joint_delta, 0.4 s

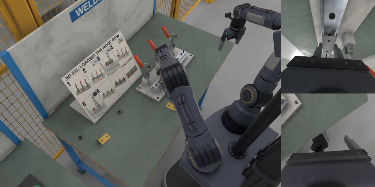R joints 29 3 3 99 -20 70 -2, 355 -427 162, 0 0 -100, -31 -95 0, 110. L joints -27 50 3 79 5 41 126, 525 -129 85, 10 -49 -87, 98 21 0, 37. Torso joints 480. Base. Camera -11 633 1085, 42 -40 -81, -70 -72 0

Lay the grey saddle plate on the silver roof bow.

L504508502500500495492463 B500500500
